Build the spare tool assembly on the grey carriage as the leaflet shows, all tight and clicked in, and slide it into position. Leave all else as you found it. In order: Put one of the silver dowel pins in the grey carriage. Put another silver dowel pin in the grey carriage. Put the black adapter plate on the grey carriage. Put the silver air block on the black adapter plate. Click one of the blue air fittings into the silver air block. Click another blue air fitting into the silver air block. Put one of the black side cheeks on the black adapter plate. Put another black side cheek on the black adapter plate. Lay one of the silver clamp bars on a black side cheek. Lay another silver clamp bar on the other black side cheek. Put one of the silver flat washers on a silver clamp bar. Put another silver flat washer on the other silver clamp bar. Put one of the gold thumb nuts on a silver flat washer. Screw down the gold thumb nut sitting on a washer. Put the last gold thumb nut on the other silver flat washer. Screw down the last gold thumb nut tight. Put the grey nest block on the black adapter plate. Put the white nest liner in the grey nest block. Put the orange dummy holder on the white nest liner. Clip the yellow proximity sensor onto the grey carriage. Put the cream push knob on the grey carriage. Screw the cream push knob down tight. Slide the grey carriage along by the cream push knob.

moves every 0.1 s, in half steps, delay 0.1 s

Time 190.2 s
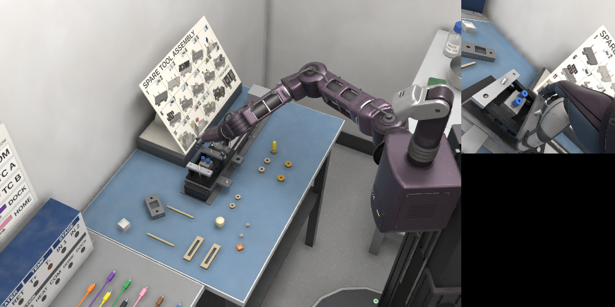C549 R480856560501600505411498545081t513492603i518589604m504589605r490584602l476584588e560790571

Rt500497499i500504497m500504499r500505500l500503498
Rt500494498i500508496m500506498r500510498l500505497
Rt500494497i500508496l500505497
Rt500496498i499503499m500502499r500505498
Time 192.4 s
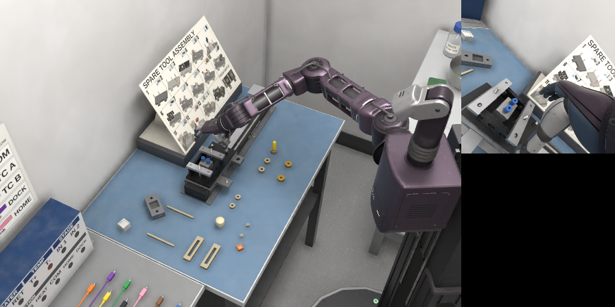C549 R480847560500600505411498545081t513485601i518593602m504594603r490594600l477590584e562786573

Rt500501501i499499501m500490502r500494501l499502499
Rt500502502i497498501m500464494r500469500l500487505
Rt500504502i496496501m501447471r501445480l503458501
Rt500504502i496496501m501457463r502449459l505444480
Rm501479470r502473460l504459463
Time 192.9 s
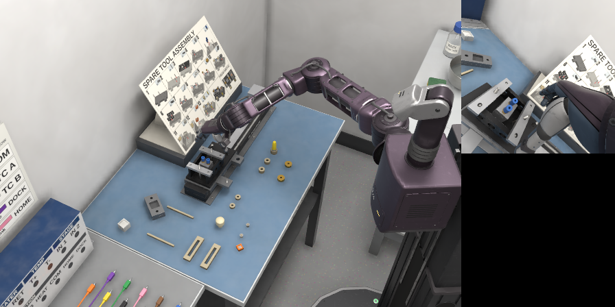C549 R480847560500600505411498545069t513487602i514590603m504548587r490549591l478561590e562786573

Rr501493477l503483468
Rm501498494l501498485
Rm501499496r500499496l501500495
Rr500500498
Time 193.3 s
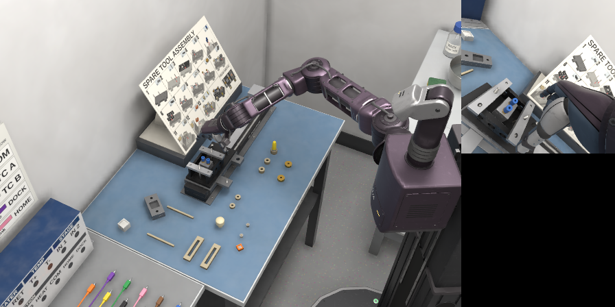C549 R480847560500600505411498545061t513489603i513589604m505537564r491533558l482532553e562786573

Rr500500498
Rr500500499l500500499
Rr500500499l500500499
hold
Rl500500499
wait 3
R504498494t500501501i500498501
R511502474500496500500t500508500i499489498
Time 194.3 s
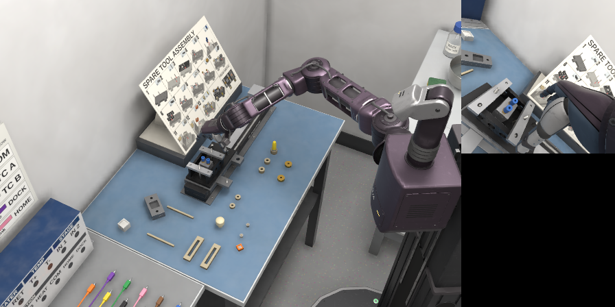C549 R480847560500600505411498545061t513489603i513589604m506536563r491533556l482532550e562786573

R520506447500492500500t500512496i500483490
R528512420498486501500t500512494i500485488
R536514397497480499500i501490489
R541516382497478499500i501490495e485508489
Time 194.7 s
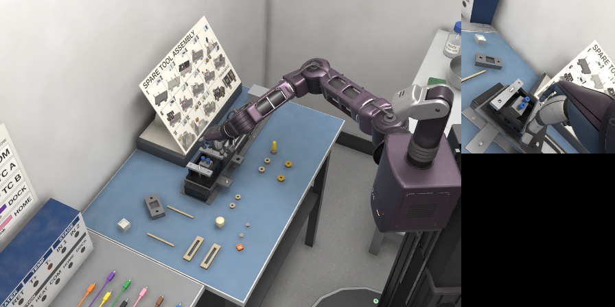C549 R485849545500600504407498537031t517509603i513569593m506536563r491533556l482532550e561788572

R545518374497476499500i502490498e475510482
R546522372497476499500t499496490i502489500e468516474
R548530371497476499500t499501487i500495500e467526470
R545540376497476499500t500509491i500496500e460532460
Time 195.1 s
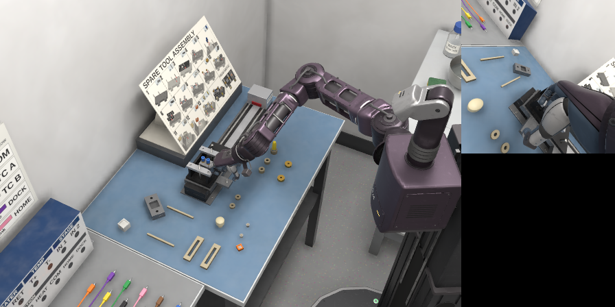C549 R493853523500600503403499523029t513506598i515558591m506536563r491533556l482532550e555791567

R540550385497476499500t501510495
R532560403497478499500t501511498
R528570424497480499500t501508499
R520574447497484499500t500501499i501496499m500500499r500500499l500501499
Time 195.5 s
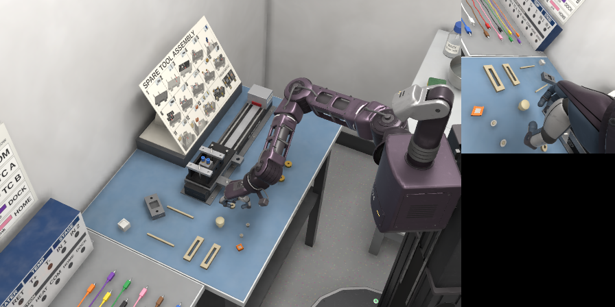C549 R500864502500600502400500508016t514517591i514556591m506536563r491533556l482532550e549800558

R514568466498486501500t500500499i500500501l500501500
R508560482498488501500t500502500i500501500e500528485
R505548491498490501500e501518491
R502526495
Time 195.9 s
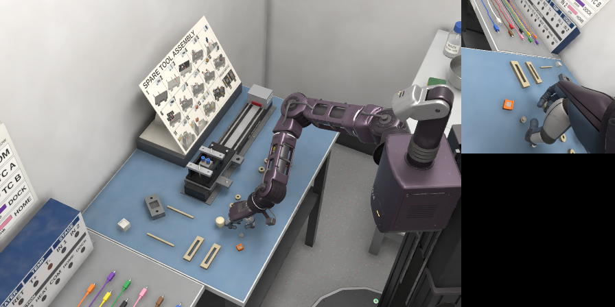C549 R503877496500600501400500498013t514520590i515555591m506536562r491533555l482533550e548807554

Rt500503499i500495499l501500499
Rt501502500i500500501l501500500
Rt500504499i500497499l501500499
R500500500t500500501i500502501r500500501l500499500
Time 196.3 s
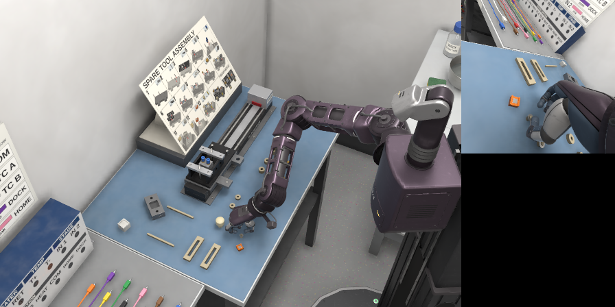C549 R503880495500600500400500497009t514523590i515554591m506536562r491533555l482533550e548807554

hold
hold
hold
Re508510503
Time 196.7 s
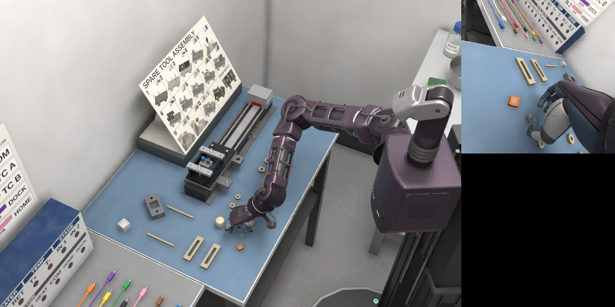C549 R503880496500600500400500497010t514523591i515555592m506536562r492533556l482532550e548807554

R501498497e522528506
Re535544507
Re538550504
Re539552501
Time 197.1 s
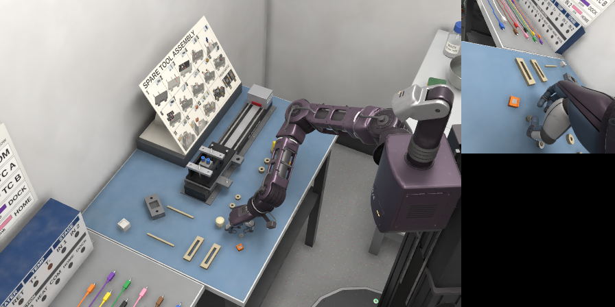C549 R503880496500600500400500497010t514523591i515555592m506536562r492533556l482532550e554815555

Re540552497
Re540552493
Re541550490
Re542550486
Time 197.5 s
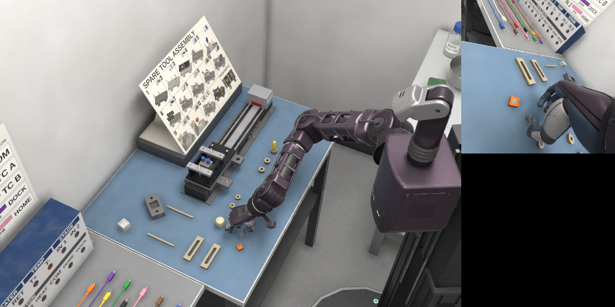C549 R503880496500600500400500497010t514523591i515555592m506536562r492533556l482532550e561825554

R493502494500486500500e527534487
R479504485500464500500
R465502477500446500500
R461502477500440500500
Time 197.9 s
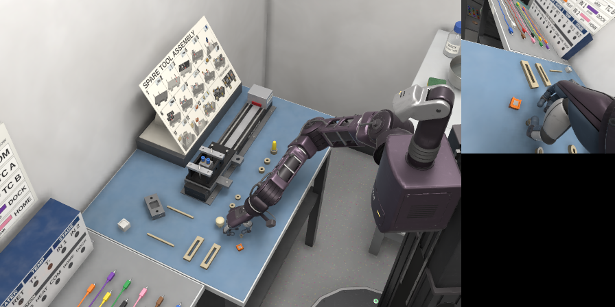C549 R499880493501600500403501476010t514523591i515555592m506536562r492533556l482532550e562827552

R459502478500438500500
R460502475498436501500
R460502475498436501500
R461502477498438501500
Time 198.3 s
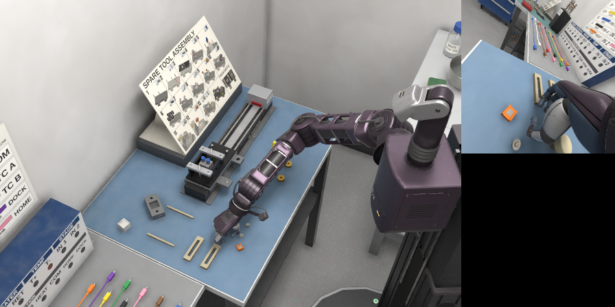C549 R491881489501600500422501437010t514523591i515555592m506536562r492533556l482532550e553821550

R461502479500440500500
R464500480501444502500
R474500483499458503500
R487498490498478501500
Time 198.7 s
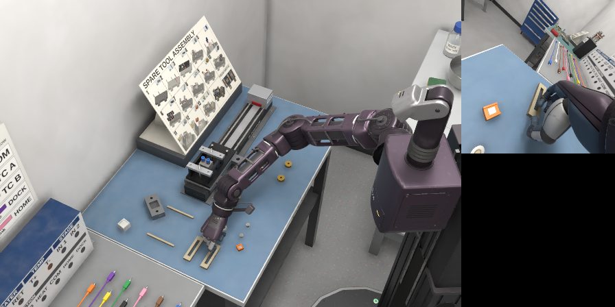C549 R483882485500600500450500413010t514523591i515555592m506536562r492533556l482532550e545817542

R499498496500492500500
hold
hold
hold
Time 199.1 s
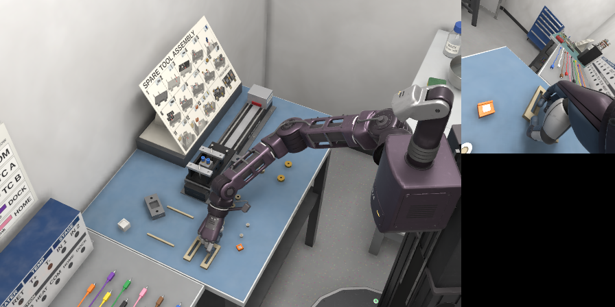C549 R483882485500600500453500412010t514523591i515555592m506536562r492533556l482532550e544817541

R503512497
R503524497
R503526497
R501520497
R503518497
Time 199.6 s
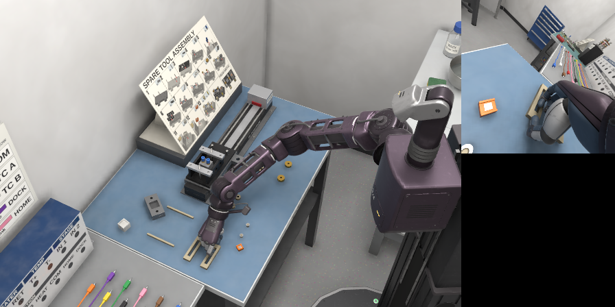C549 R483885485500600500453500412009t514524589i515555592m506536562r492533556l482532550e545819539

R503518497
R501518497
Rt501498503i499501500
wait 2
R500508496t502497504
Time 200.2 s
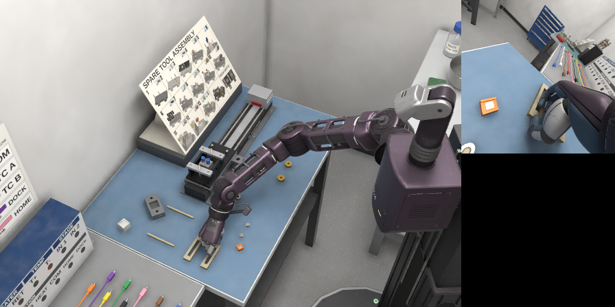C549 R483885485499600500453500412009t514525588i514556591m506536562r492533556l482532550e545819539

R500496496
R500476496t502496505
R501458497
R502462499t500499501
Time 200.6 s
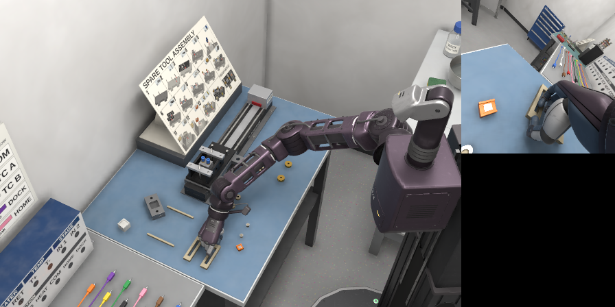C549 R483882484500600500453500412012t515521592i514556592m506536562r492533556l482532550e544817541

R504482500t499502498
hold
R501498497
hold
hold
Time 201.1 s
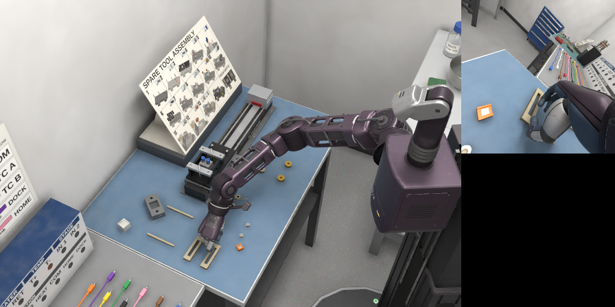C549 R483879484500600500453500412011t514523591i514556592m506536562r492533556l482532550e544816542

hold
R522500511502522499500
R541502522502546499500
R557502529500560500500i500499500
R561502529498562501500
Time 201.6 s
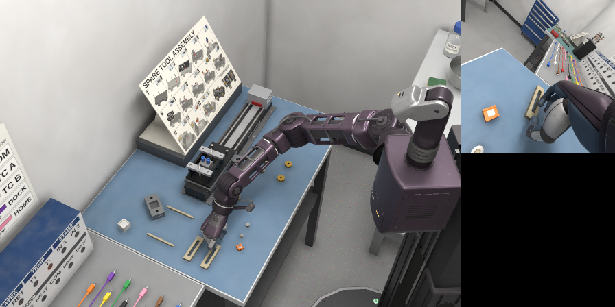C549 R488879487501600501437501422011t514523591i514556592m506536562r492533556l482532550e550816550

R557502529498564501500
R552502529500562500500
R546500525501556502500
R538500519501546502500
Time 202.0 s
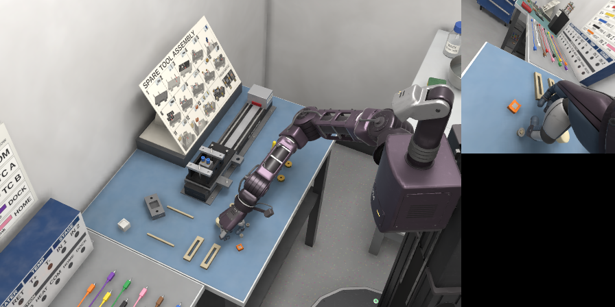C549 R499879494500600500410500456010t514523591i514556592m506536562r492533556l482532550e562822557

R522502511500526500500
hold
R502500499502502499500
hold
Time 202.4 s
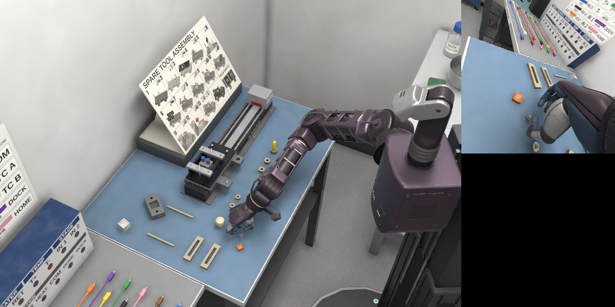C549 R503880496500600500404500470010t514523591i514555592m506536562r492533556l482532550e564824557

hold
hold
hold
R499500498
R499502498
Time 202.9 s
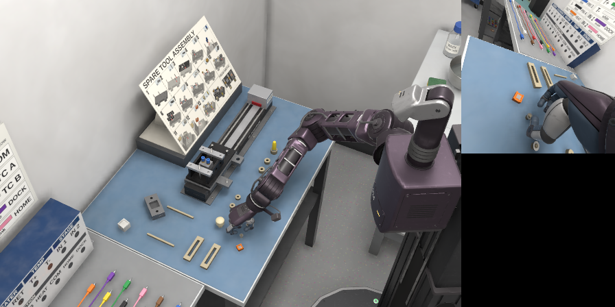C549 R503879496500600500404500471010t514523591i514555592m506536562r492533556l482532550e564824557

hold
hold
hold
R501512497
R501524497
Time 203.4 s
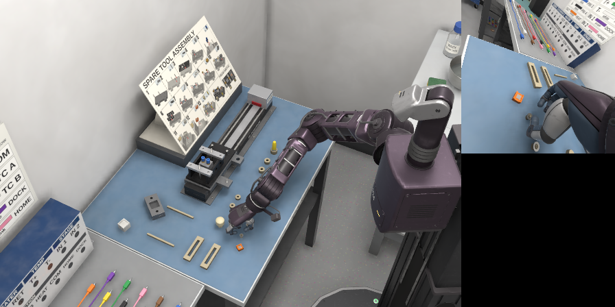C549 R503880496500600500404500471010t514523591i514555592m506536562r492533556l482532550e564824557

R501526497
R501518497
R502512499
R502508499
